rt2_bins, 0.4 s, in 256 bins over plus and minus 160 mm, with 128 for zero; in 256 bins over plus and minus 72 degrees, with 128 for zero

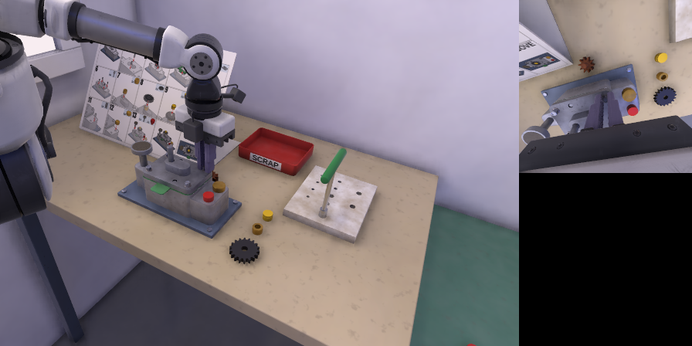R 622 19 99, 0 0 -100, -6 -100 0, 9. Base. Camera 124 -335 517, 74 34 -58, 46 -88 7

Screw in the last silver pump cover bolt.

0 129 128 128 129 129 47 237 128 128 128
